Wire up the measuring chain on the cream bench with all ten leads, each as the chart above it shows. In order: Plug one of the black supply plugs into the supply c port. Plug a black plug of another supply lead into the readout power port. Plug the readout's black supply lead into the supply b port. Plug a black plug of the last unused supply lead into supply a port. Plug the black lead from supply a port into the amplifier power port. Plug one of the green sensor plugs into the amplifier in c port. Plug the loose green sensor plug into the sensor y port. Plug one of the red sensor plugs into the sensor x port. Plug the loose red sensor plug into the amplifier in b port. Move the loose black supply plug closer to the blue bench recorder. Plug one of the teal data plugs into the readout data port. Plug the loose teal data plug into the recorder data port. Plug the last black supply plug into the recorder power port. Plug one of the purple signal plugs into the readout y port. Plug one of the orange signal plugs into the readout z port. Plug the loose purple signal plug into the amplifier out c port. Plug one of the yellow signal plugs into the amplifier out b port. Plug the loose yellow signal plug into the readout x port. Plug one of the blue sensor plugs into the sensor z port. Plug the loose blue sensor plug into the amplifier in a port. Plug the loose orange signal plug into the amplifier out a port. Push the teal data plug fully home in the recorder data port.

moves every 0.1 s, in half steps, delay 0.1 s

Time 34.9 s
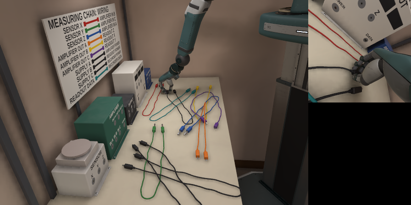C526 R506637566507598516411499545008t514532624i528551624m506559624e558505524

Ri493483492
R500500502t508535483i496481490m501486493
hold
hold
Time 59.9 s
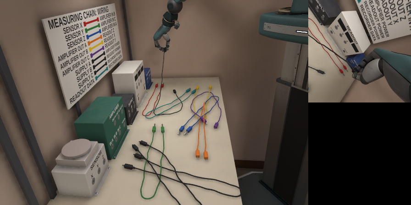C526 R507567570525591534403524508007t517535624i524557625m507557624e573449511

R500356500502470480500i494483492
R500356500502470480500i493486494m498484492
R500356500502470482500
R500356500502470482500t506534483i496483492
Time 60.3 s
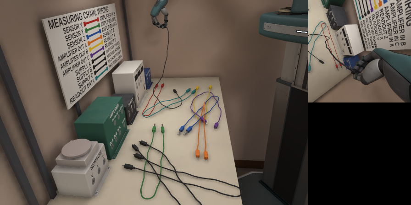C526 R507536570529586543408538487007t513535623i524556625m508559625e580439504

R500362498500470482500
R499388492500472484500
R500424484500474486500t507534483i493485493m496483490
R501480472499476488500
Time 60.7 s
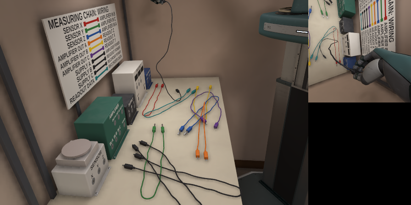C526 R507509569528582550418548468007t513535623i527554625m509559625e583436501

R499530458499478492500t508531485i494486493m498484491
R498572448499482494500t507524490i497486494m501490495
R498598442500482496500
R497610438500482496500
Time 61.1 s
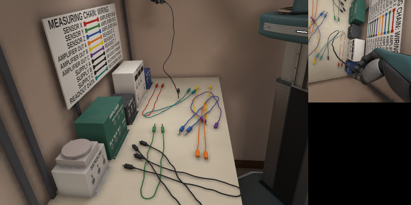C526 R507516561526580554426552457008t515535624i524557625m507558624e582435498

R495610436500482496500t505527488i496484493m499488494
R493610434500482496500t505531486i496482492m499487494
R493610434500482496500t506534483i495481491m499485493
R491608437500480496500
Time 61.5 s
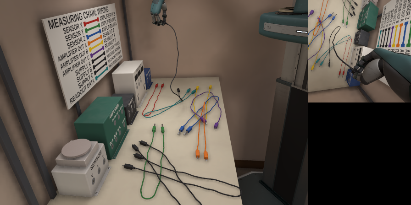C526 R506543546520580557436555446008t515535624i525557625m507558624e575439496

R491608437500480496500i497480490m498485492
R491610437500480498500i503478490m498487493
R489610437500480498500t503534483m500490495
R483606438500480496500
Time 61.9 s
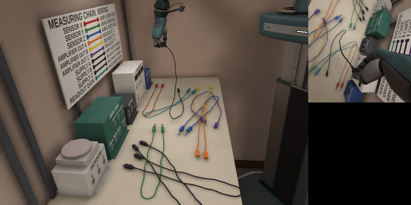C526 R504567533513579560446556437006t520535624i518558625m504554623e565448495

R475604440500480498500t498533483m501492496
R467602443502480498500
R460598448500480498500m499490495
R452594451500480498500
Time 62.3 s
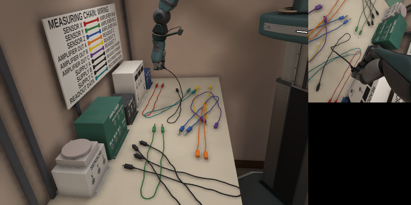C526 R498590521507579561458558430006t519536623i520558625m507556624e552463493

R447594454500482498500t499532484m499488494
R445592456500482498500
R447586460500484500500
R452576469500488500500t498532484
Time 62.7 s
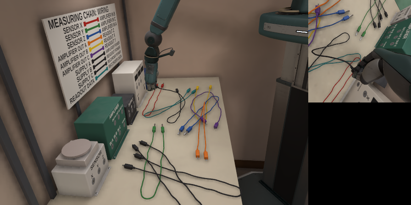C526 R486611512500579562469559425007t518535623i520558625m507557624e543484488

R453568479500490500500
R457556491
R462544498500498502500
R470532503t497532484m498487493
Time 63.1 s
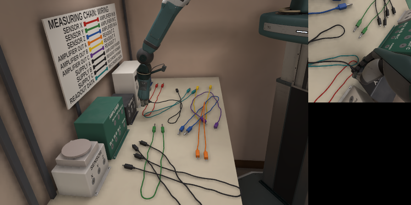C526 R477625508497578562474559424007t517535623i520558625m507557624e540502486

R478522504
R488512501
Rt498529486i500480490m498487493
Rt499526489i500482492m498488494
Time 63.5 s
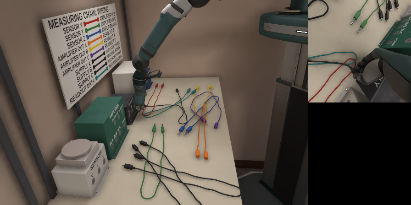C526 R473629509497578562474559424008t513535623i520557625m507559625e540508486

Rt500522491i502484493m499490495
Rt501523491m500491496
Ri500489496
Rt505524491i499493497m500489495
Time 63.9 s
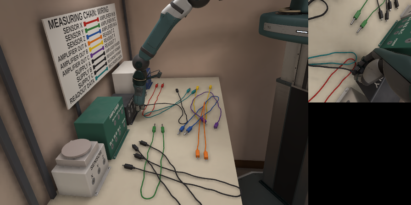C526 R473629508497578562474559424007t509534623i523553624m506560625e540508486

hold
hold
R508500499
R520500498t506523491m498487494
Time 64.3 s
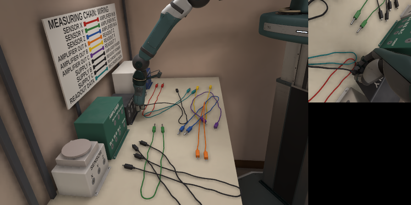C526 R473629508497578562474559424008t509534623i524554624m507560625e540507486

R534500494
R542500493t507523491
R540498494t507526489i497489496
R532498494t507530487i497487495m500486494
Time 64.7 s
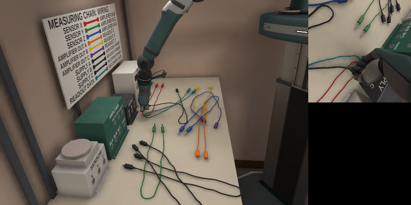C526 R480629507496578562474559424008t512534623i524556625m505559625e540500486

R520500496t507531485i497485493m500486493
R508500499t505524490i498488495m500489495
Rt505523491i497489496
Rt506523491i497490496
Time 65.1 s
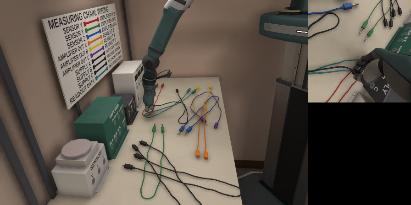C526 R484629507496578562474559424008t512534623i525555625m505559625e540498487

hold
hold
R508486495498510502500
R519464490497522508500
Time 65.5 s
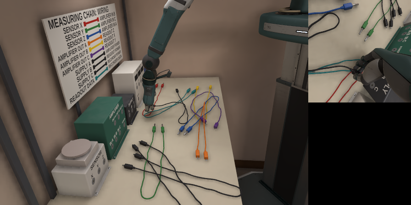C526 R484629507497578562473559424008t513534623i525556625m505559625e540497486

R532442484496534515500t505524490i496488495
R544428481492544519500t506528488i496486494m500488494
R550432478488550519500t507531486i496484493m500486493
R552444478486552522500t507533484i496482491m500485492
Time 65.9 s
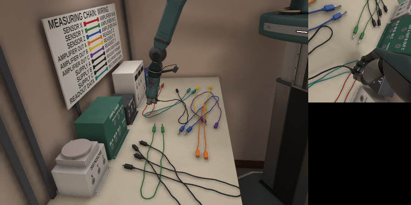C526 R492616503504581558446551433008t513535623i524556625m505559625e544477485

R552464478484552522500i495482492
R552482480482552522500i495483493
R552494480481552524500i496483492
R552498480479552525500i497481491m501486493
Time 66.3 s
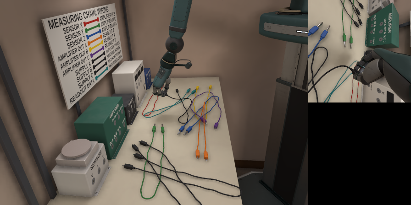C526 R504609497510589544416531456008t513535623i525556625m504558624e548468485

R554498480477550525500
R554500480477548525500t507534483i493486493
R553504486476546523500i492488494m499484491
R550510494476542521500
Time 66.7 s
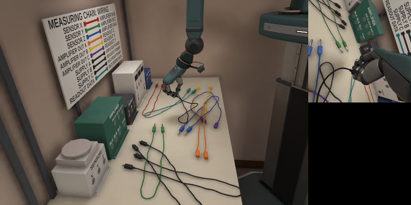C526 R515609492505597524401508487007t513534624i527554624m507559625e548468486

R542522511482536518500t508534484i494484493m498483491
R534536532487532513500t507533484
R526550551493526507500t507526489i494488495m495485493
R520558566498522502500t507524490i493490495m495486493
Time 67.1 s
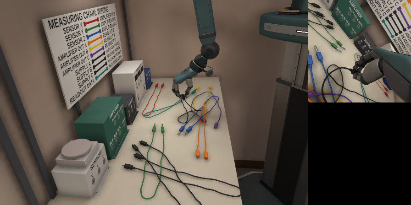C526 R524615496498599511401496514007t514534624i528554625m510559624e546477493

R516558573500520500500t507527489i494488495
R516554573500520500500t506531486i495483492
R516546571500518500500t505534483i496480490
R516538569502518500500i496478490
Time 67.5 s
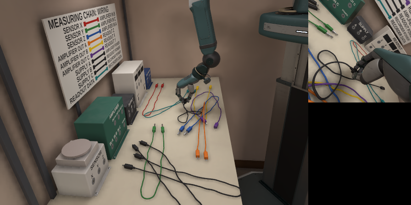C526 R527628511499599511405496530007t518535624i521558625m507556624e547489506

R515532563502516500500t502533484i500477489
R514530553502512500500m499490495
R510524539500510500500t498529487i497481491m499491496
R507518525500506500500t497523490i497484493m499494497
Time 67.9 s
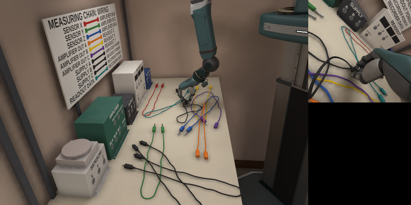C526 R530635523501599511408496540007t521535624i524557625m506556624e551496514

R504512514i497485494
Ri496486494
R500500502500500500500
hold
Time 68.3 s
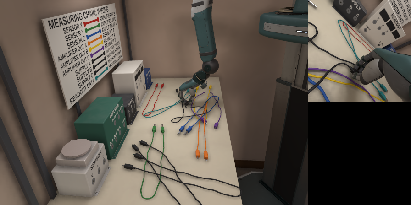C526 R530637525501599511409496541008t518534624i524557625m506558624e551497515

hold
R500498502t499513496i499492497m500495498
R498494502502500502500t500501500i500499500m500499500
R500482500t500498500i500502500m500502500
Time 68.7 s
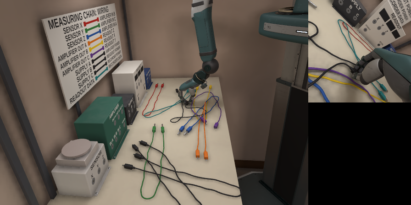C526 R530637526501599512409496542009t517533624i524557625m506558624e552497515

R500466498500498500500t500497500i500504500m500504500
R500444498504494496500t500491500i500512500m500511500
R500428500505488493500t499490500i500512500m500511500
R500428500507486491500t498494500m500507500
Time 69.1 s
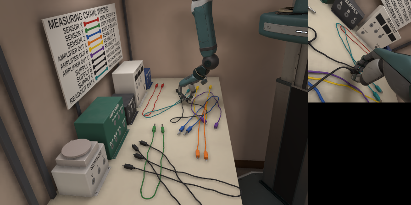C526 R530627526502599514408496538024t517526624i524565625m506566625e553485514

R500438498507486491500i500503500
R498464498506490495500t499501500
R500488500502496498500
hold
